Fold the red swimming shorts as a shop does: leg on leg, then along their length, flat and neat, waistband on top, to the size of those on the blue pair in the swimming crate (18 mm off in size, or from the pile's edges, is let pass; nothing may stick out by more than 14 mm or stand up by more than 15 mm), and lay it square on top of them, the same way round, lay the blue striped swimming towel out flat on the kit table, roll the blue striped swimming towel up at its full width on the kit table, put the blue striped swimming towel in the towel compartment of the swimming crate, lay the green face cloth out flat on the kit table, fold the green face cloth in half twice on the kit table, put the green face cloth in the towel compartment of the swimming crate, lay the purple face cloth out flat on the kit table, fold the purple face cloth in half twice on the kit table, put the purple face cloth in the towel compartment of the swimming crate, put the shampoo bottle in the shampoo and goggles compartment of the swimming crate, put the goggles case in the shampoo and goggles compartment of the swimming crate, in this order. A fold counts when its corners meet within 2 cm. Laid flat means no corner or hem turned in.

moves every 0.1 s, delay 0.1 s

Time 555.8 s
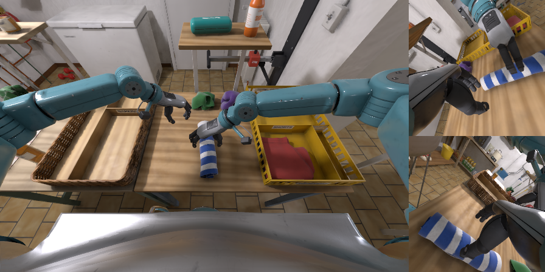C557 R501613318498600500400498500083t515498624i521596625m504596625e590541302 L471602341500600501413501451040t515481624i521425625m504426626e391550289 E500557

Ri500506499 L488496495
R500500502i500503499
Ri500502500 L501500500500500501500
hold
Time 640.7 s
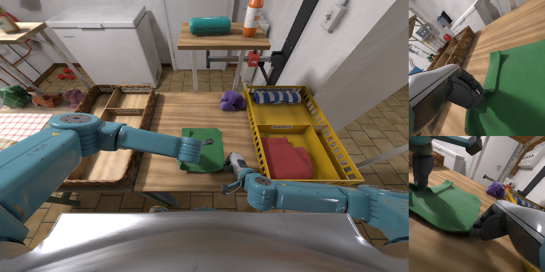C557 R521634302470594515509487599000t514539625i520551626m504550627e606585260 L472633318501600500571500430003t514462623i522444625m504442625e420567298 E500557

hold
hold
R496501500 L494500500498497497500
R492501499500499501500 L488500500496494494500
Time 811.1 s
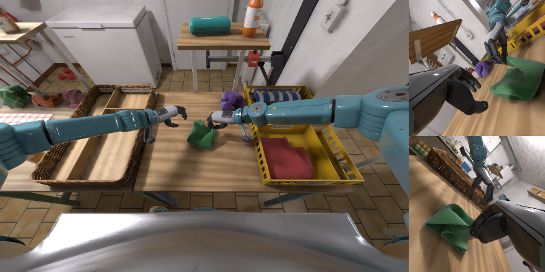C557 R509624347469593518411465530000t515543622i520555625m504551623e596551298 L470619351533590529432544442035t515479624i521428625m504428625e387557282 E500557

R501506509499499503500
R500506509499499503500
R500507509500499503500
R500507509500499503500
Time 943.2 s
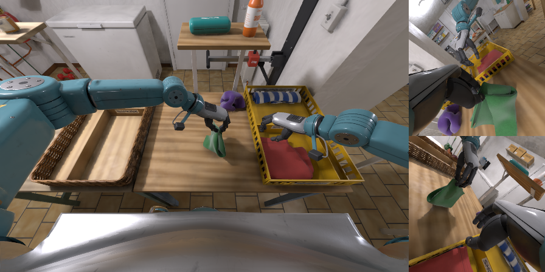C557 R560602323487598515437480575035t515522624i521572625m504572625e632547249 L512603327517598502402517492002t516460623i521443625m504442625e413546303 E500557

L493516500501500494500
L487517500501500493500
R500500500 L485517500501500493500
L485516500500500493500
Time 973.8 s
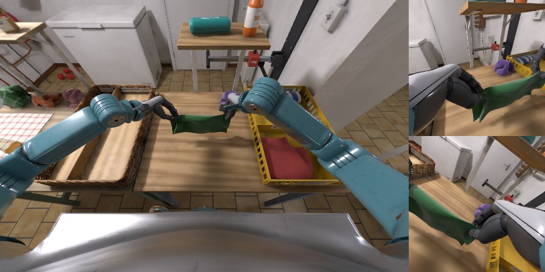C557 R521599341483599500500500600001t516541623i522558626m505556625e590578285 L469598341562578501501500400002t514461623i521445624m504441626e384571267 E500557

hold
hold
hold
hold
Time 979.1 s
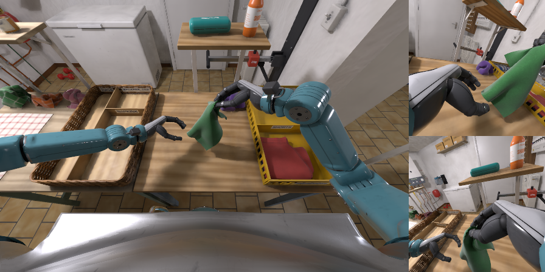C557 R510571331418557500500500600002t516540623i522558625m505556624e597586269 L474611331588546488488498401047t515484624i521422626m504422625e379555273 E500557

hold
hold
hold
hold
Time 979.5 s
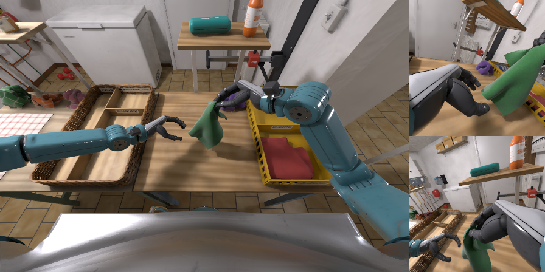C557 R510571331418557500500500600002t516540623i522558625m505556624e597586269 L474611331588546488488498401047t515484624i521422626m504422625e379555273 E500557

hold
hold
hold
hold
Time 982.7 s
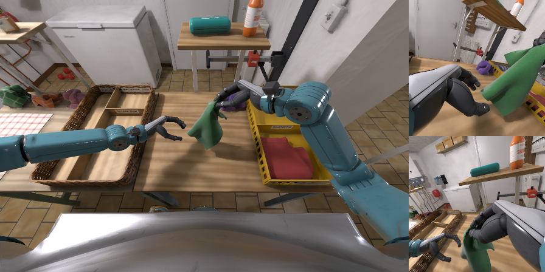C557 R510571331418557500500500600002t516540623i522558625m505556624e597586269 L474611331588546488488498401047t515484624i521422626m504422625e379555273 E500557

hold
hold
hold
hold
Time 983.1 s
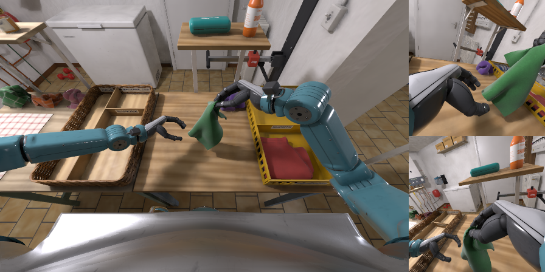C557 R510571331418557500500500600002t516540623i522558625m505556624e597586269 L474611331588546488488498401047t515484624i521422626m504422625e379555273 E500557

L510498497500500499500i500501500
L512497496500497499500e503537475
L501499498500494501500e503545462
L495500500500492502500
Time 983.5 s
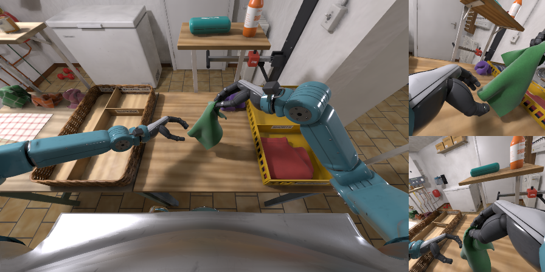C557 R510571331418557500500500600002t516540623i522558625m505556624e597586269 L478610329588545489489498401047t515484624i521423626m504422625e380563269 E500557

L499499499501493501500
L502498500501492500500t500499500m500501500
L505498499501489501500
L508498497501484501500t500498500i500501500m500502500
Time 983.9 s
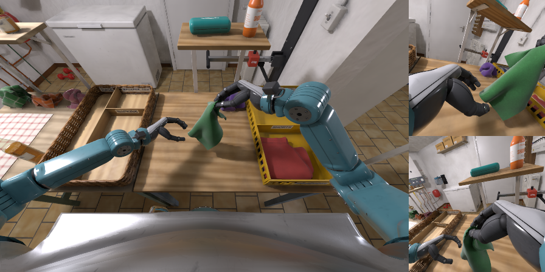C557 R510571331418557500500500600002t516540623i522558625m505556624e597586269 L477610330588547499500499400047t515484624i521423626m504422625e383577256 E500557

L509499497501481501500t500496500i500503500m500501500
L509499498501481502500t500499500i500501500m500501500e543539465
L510501500501487501500
L512503502
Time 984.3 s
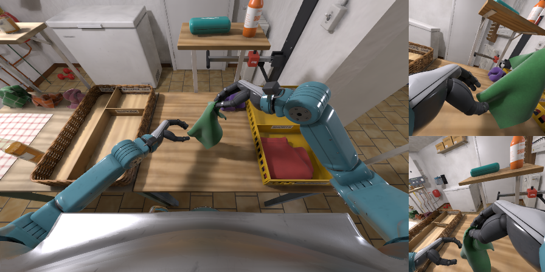C557 R510571331418557500500500600002t516540623i522558625m505556624e597586269 L480609330584550523526500404042t515482624i521425626m504424625e401596239 E500557

L513506504
L514507504t500499500i500501500m500501500
L512507503
L508506503
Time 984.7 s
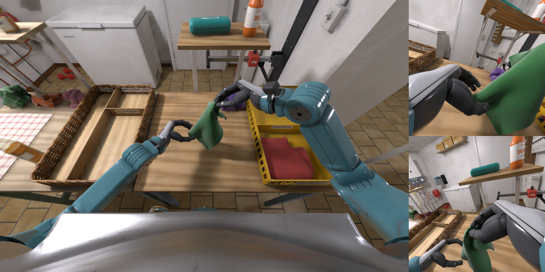C557 R510571331418558500500500600002t516540623i522558625m505556624e597586269 L485612331583549525528500404043t515482624i521424626m504424625e406599239 E500557

hold
hold
hold
hold
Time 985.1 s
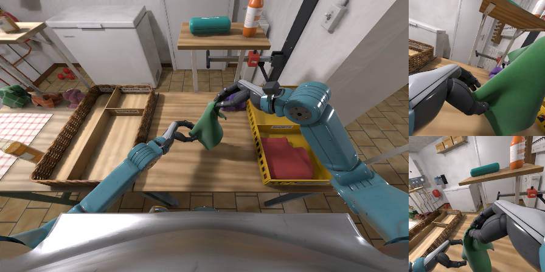C557 R510571331418558500500500600002t516540623i522558625m505556624e597586269 L487613332583549525528500404041t515482624i521425626m504425625e408600240 E500557

hold
hold
hold
hold
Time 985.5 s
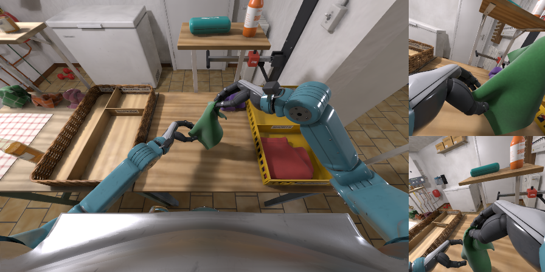C557 R510571331418557500500500600002t516540623i522558625m505556624e597586269 L487613332583549525528500404041t515482624i521425626m504425625e408600240 E500557

hold
hold
hold
hold
hold
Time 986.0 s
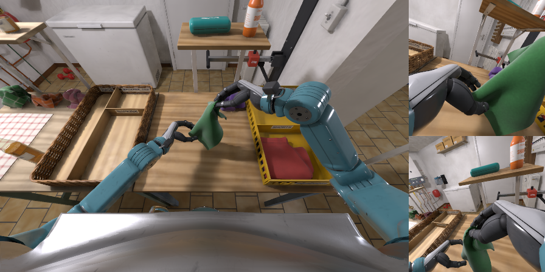C557 R510571331418557500500500600002t516540623i522558625m505556624e597586269 L487613332583549525528500404041t515482624i521425626m504425625e408600240 E500557

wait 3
Lt500497500i500503500m500503500
Lt500496499i500504499m500501500
Lt500499500i500502500
Lt500498500i500502500m500501500
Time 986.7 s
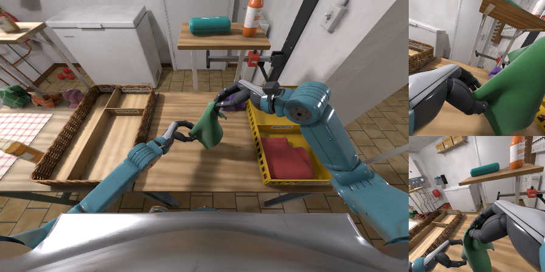C557 R510571331418557500500500600002t516540623i522558625m505556624e597586269 L487613332583549525528500404037t515479624i521427625m504427625e408600240 E500557

Lt501492499i500506499m500503500
Lt500498500i500503500
Lt500498500i500502500m500501500
Lt500492498i500506499m500503499
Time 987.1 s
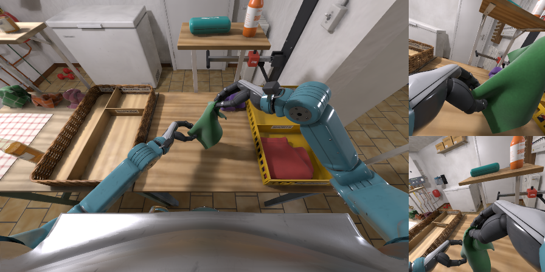C557 R510571331418557500500500600002t516540623i522558625m505556624e597586269 L487613332583549525528500404029t516474624i521432625m504429625e408600240 E500557

Lt501484496i500511497m500505498
Lt501487497m500505499
Lt501490498i499507499m500505500
L499500500t500494499m500504500
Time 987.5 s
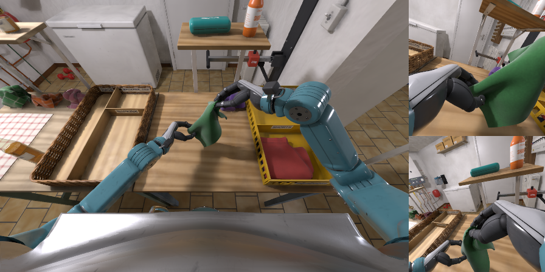C557 R510571331418557500500500600002t516540623i522558625m505556624e597586269 L487613332583549525528500404010t516463621i521441623m504433623e408600240 E500557

Lt500494498i500505499m500504499
Lt500492497i500506498m500504499
Lt500492498
Li500506498m500502500
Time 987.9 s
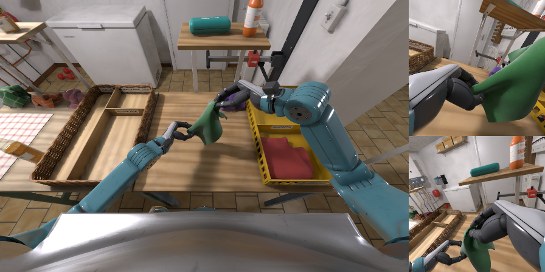C557 R510571331418558500500500600002t516540623i522558625m505556624e597586269 L487613332583549525528500404005t516461621i521443623m504438623e408600240 E500557

Lt500492497i500507498m500502500
Lt500492497i500508498m500502500
Lt500491497m500502500
Li499508498m500502500
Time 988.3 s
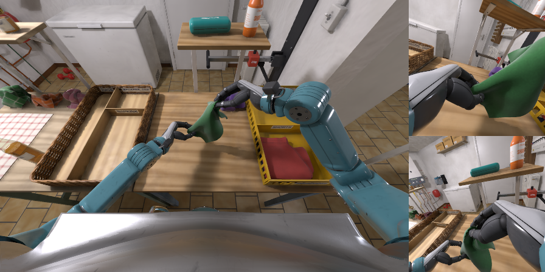C557 R510571331418557500500500600002t516540623i522558625m505556624e597586269 L487613332583549525528500404003t517460622i521443624m504441623e408600240 E500557

Lt500490497i499509498m500502500
Lt500489496i499509497m500503500
Li499510497
Lm500503499
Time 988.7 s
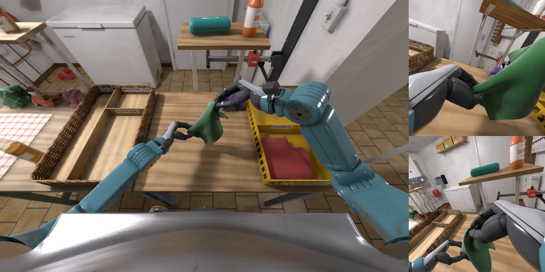C557 R510571331418557500500500600002t516540623i522558625m505556624e597586269 L487613332583549525528500404002t516460622i521444625m504442624e408600240 E500557

Lt501488495
Lt501487495i500510496
hold
hold
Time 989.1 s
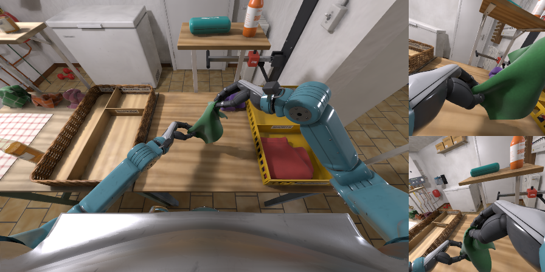C557 R510571331418557500500500600002t516540623i522558625m505556624e597586269 L487613332583549525528500404002t516461623i520444625m504443623e408600240 E500557

hold
hold
hold
hold
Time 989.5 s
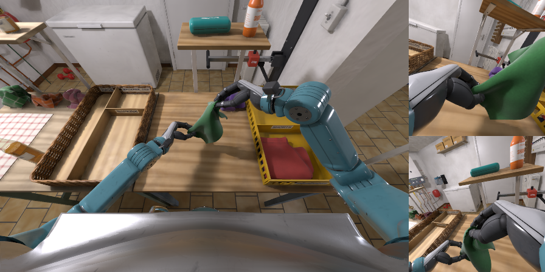C557 R510571331418557500500500600002t516540623i522558625m505556624e597586269 L487613332583549525528500404002t516461623i521444625m504443623e408600240 E500557

hold
hold
hold
R504504502500500496500 L495500502499501505500
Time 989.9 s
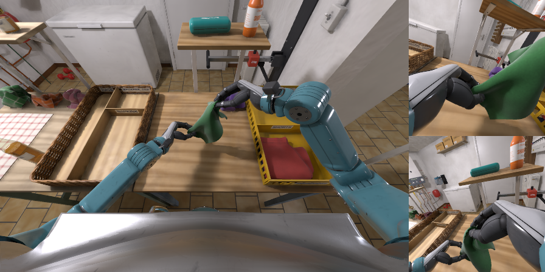C557 R510571331418558500500500600002t516540623i522558625m505556624e597586269 L487613332583549525528500404002t516461623i521444625m504443623e408600240 E500557

R507508505500500492500 L490499505498503510500
R508510506500500489500 L488498507498504512500
R508510506500500489500 L489497506498504512500
R508511506500500489500 L490496506499503512500
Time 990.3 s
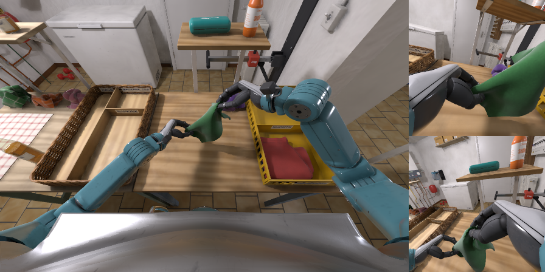C557 R513574333424565500500500600002t516540623i522558625m505556624e599584271 L483613333578559521525501403002t516461623i521444625m504443623e404597245 E500557

R507512506500500489500 L491496506499503512500
R507513506500500489500 L491495506498504512500
R506513506500500490500 L491494506498504512500
R505514506500500490500 L492494506498504511500
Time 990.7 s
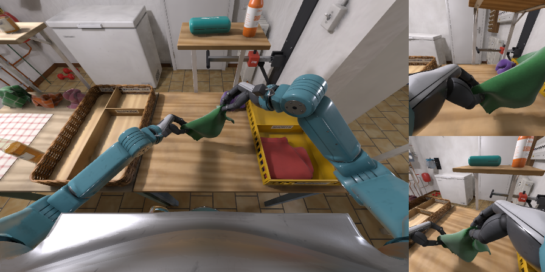C557 R516580335436577500500500600002t516540623i522558625m505556624e599582274 L479612335567572516520503402002t516461623i521444624m504443623e400593253 E500557

R504514505500500489500 L493494506498503511500
R504514505500500489500 L494494506498503512500
R503515506500500489500 L495494506499504512500
R503516506499500489500 L495493506499504512500e499488521
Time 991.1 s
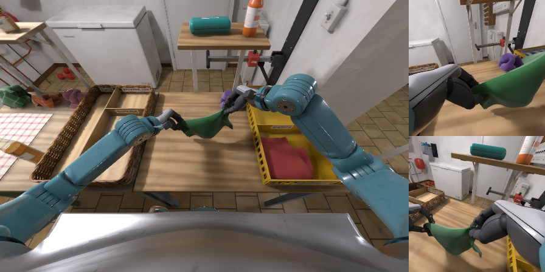C557 R519586337448585500499500600002t516540623i522558625m505556624e598580277 L475610338555583511515503401002t517461623i521445624m504443623e399589261 E500557

R501516506500500490500 L495493506498504512500
R501516506500500490500 L496492506498503512500
R501516506500500489500 L497493505498503512500
R501516506500500489500 L497493505498504512500
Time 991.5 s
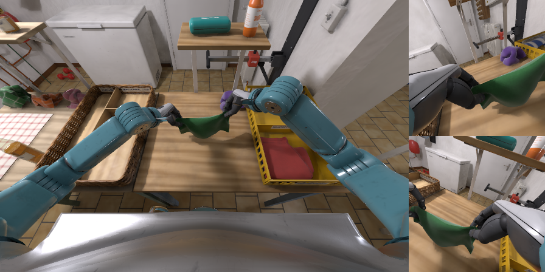C557 R520593340462592500500500600002t516540623i522558625m505556624e595580280 L472607340540591506509503400002t517461623i521445624m504443623e399584269 E500557

R501517506500500489500 L497492506498504512500
R501517505500500489500 L497492506498504511500
R501516505500500490500 L498493506499503511500
R500510503500500494500 L498495503499502507500
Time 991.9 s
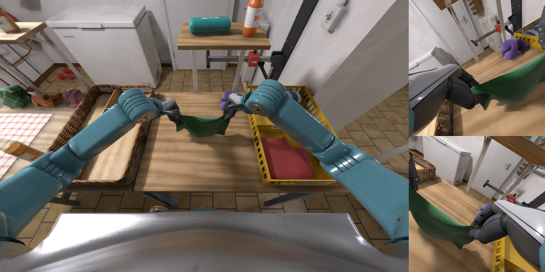C557 R521601343477597499499500600001t516540623i522558625m505556624e592579283 L471604342524597502503501400002t517461623i521445624m504443623e402580277 E500557

hold
R500500500 L500500500
hold
hold
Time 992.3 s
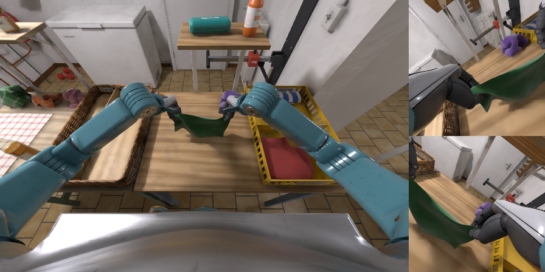C557 R521603343483598500499500600001t516540623i522558625m505556624e590579284 L470603343518598500501500400002t517461623i521445624m504443623e403579280 E500557

hold
R500500500
hold
hold
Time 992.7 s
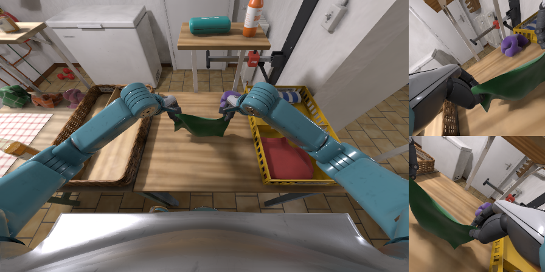C557 R521603343483598500499500600001t516540623i522558625m505556624e590579284 L470603343518598500501500400002t517461623i521445624m504443623e403579280 E500557

hold
hold
hold
hold
